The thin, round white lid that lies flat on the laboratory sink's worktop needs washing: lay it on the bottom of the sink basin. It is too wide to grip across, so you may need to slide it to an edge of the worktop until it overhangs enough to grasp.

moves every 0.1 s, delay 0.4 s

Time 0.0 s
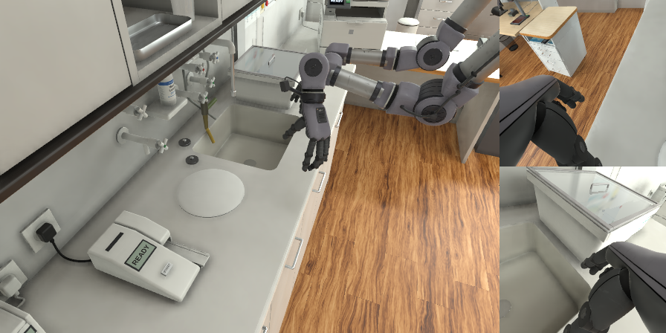C541 R547672547469594486488510599096t515488623i526605624m505606625r484606622l460602603e647607517 L533643433464593509454474585096t515512623i526395624m505394625r484394622l460398603e616607437

hold
B501501503
B504503512
B507506525
B511509537
B514511548
B517514557
B519516564
B521518572
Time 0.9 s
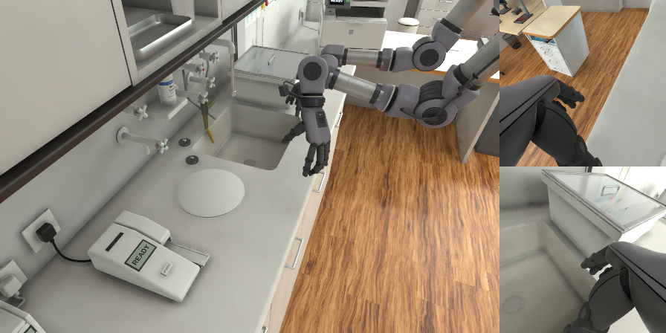C541 R541672540470594485483510598096t515488623i526605624m505606625r484606622l460602603e643607516 L532643426464593507449474582096t515512623i526395624m505394625r484394622l460398603e615607434

B522519576
B523519577
B523519577
B522518575
B520518571
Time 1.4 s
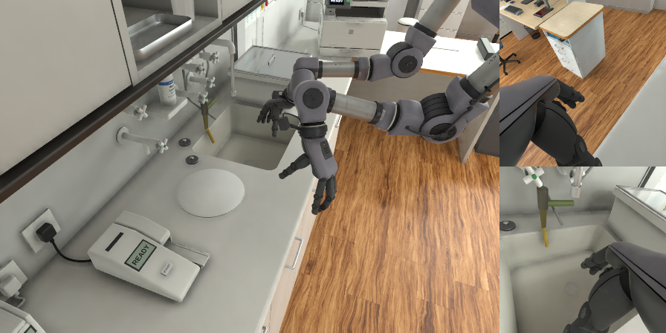C541 R513672502475594478460510591096t515488623i526605624m505606625r484606622l460602603e619607504 L531643390463593498432474568096t515512623i526395624m505394625r484394622l460398603e611607418

B518516564
B516514556
B514511546
B511508536
B507506525
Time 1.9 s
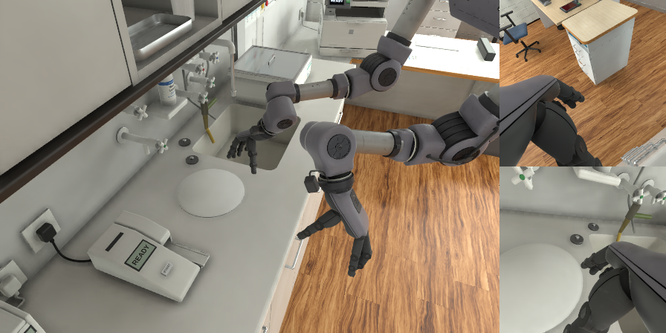C541 R493672451482594472437510577096t515488623i526605624m505606625r484606622l460602603e594607482 L542643348465593488415474547096t515512623i526395624m505394625r484394622l460398603e610607397

B504503512
hold
hold
hold
hold
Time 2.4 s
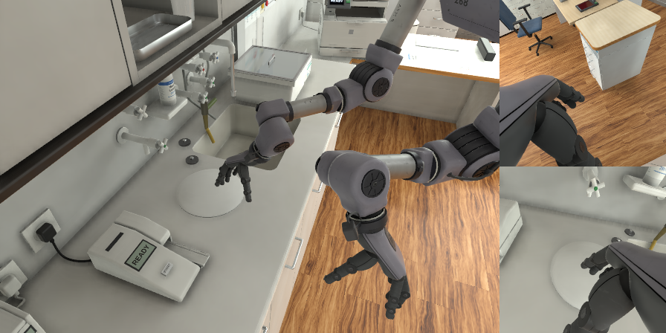C541 R489672424486594470426510567096t515488623i526605624m505606625r484606622l460602603e583607466 L551643328467593483410474534096t515512623i526395624m505394625r484394622l460398603e613607385

hold
R496498504500501503500t500501500i500499500m500499500r500499500
R490495510500503506500t500504501i500496501m500496500r500496500l501497502
R484491516501505509500t500507501i499493501m500492500r501493500l501495503
R478488521501506512500t500509501i499491501m500490500r501491500l502493504
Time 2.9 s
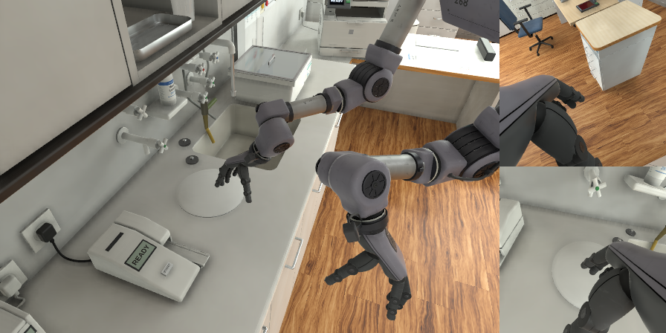C541 R489672424486594470426510567096t515488623i526605624m505606625r484606622l460602603e583607466 L551643328467593483410474534096t515512623i526395624m505394625r484394622l460398603e612607385

R473486526501507515500t500510500i499490500m500489500r501490500l502492504
R471485529501507516500t500511500i499490500m500490500r501489500l502491503
R472485527502506514500t500511500i499490500m500489500r501489500l502491502
R477488522502504511500t500511500i499490500m500489500r501489500l501493501
R483491516501503508500t500506500i500496500m500495500r500495500l500498499
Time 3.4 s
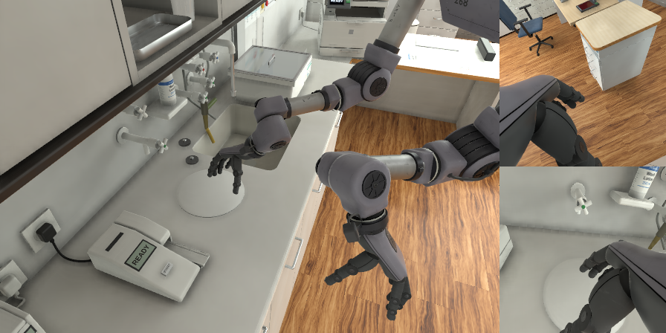C541 R480667432469591472431499572085t515497624i525596626m505597625r485597622l462596606e583608469 L551643328467593483410474534096t515512623i526395624m505394625r484394622l460398603e612607385

R489495510501502505500t500504500i500496500m500496500r500496500
R494497505t500502500i500499500m500499500r500498500l500499498
R498499502500500501500t500509499i500495499m500497499
Rt500501500i500499500m500499500r500499500
Rt500506500i500496500m500497500l500499500
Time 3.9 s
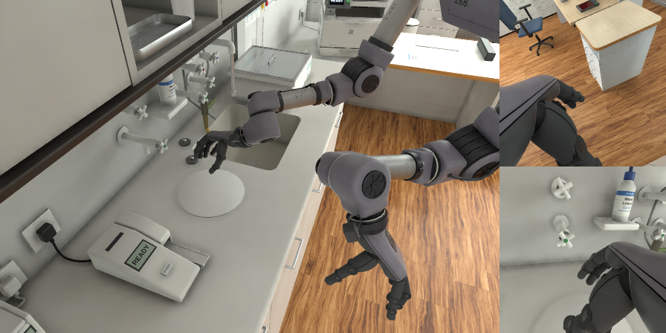C541 R467660444449583477439484578057t515511624i524583626m505583625r486583622l465582611e579607473 L551643328467593483410474534096t515512623i526395624m505394625r484394622l460398603e612607385

Rt500497500i500501500m500500501
R501504499e501504499 L500504500e500504500
R501512499m500501500e500512499 L500512500e500512500
R501520500e500519499 L501520500e500519500
R500524500e499521499 L501525500e501522500
R499525500e498520499 L500525500e501521500
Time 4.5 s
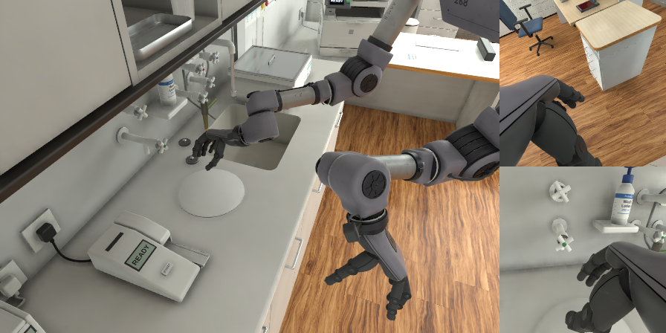C541 R465660445447582478440482578047t515517624i523578625m505579625r486581622l465581609e578607474 L551643328467593483410474534096t515512623i526395624m505394625r484394622l460398603e612607385

R500524500e499520499 L500524500e500521500
R500521500e500521500 L500521500e500520500
R500520500e500521500 L500520500e500521500
R500520500e500521500 L500520500e500521500
R500520500e500521500 L500520500e500521500
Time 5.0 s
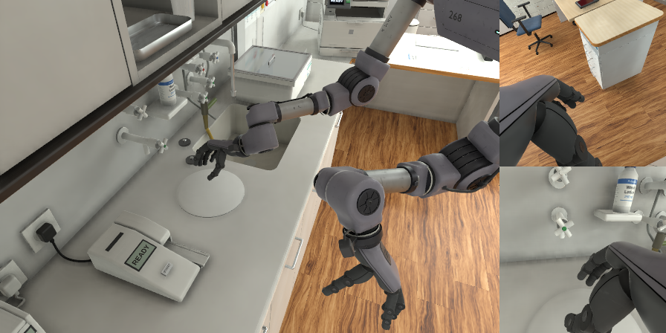C541 R466671445447582478440482578052t515514624i524580625m505580625r486581622l465581609e578616473 L551653328467593483410474534096t515512623i526395624m505394625r484394622l460398603e613616385

R500517500e501521500 L500517500e499520500
R500512500e502520501 L499512500e498518500
hold
hold
hold
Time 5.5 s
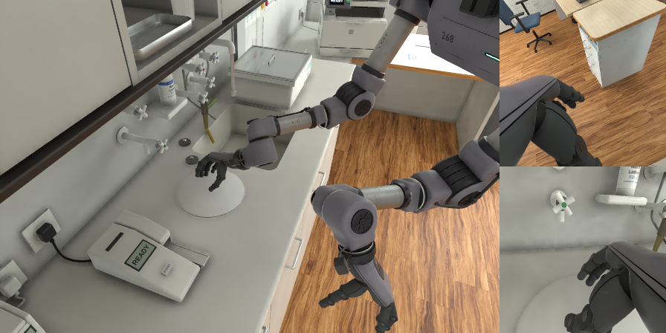C541 R466682445447582478440482578052t515514624i524580625m505580625r486581622l465581609e578627473 L551665328467593483410474534096t515512623i526395624m505394625r484394622l460398603e613627385

hold
L501501500
R500502500
R500507500
R500511500
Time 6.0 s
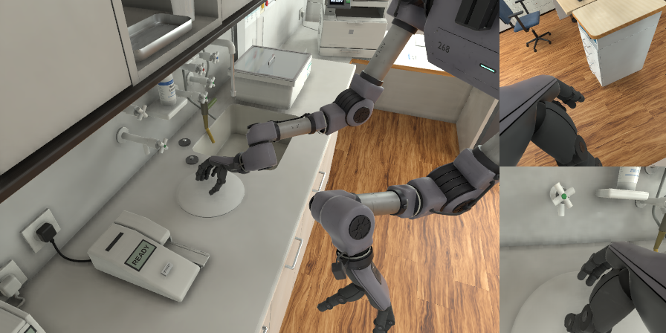C541 R466685445447582478440482578052t515514624i524580625m505580625r486581622l465581609e578632474 L551668328467593483410474534096t515512623i526395624m505394625r484394622l460398603e612632385

R500511500
R501509502
R504507507500502500500
R509507515500503499500
R515507523500504499500
